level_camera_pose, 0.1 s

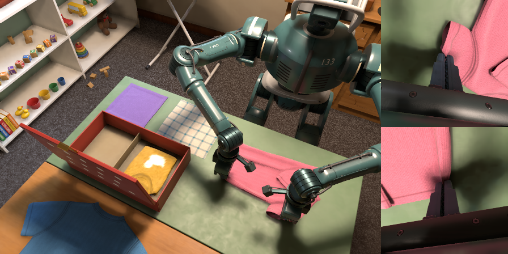R 109 922 496, -1 100 -2, -41 -2 -91, 3. L 291 905 342, -1 100 -2, 41 3 91, 2. Base. Camera 946, -1 79 61, 100 1 0
R527731374499600498459498409003 L573726336499600498541503591002 B500500500

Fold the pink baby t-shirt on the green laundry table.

R527729374498600496459496409000 L573723336499600496541504591000
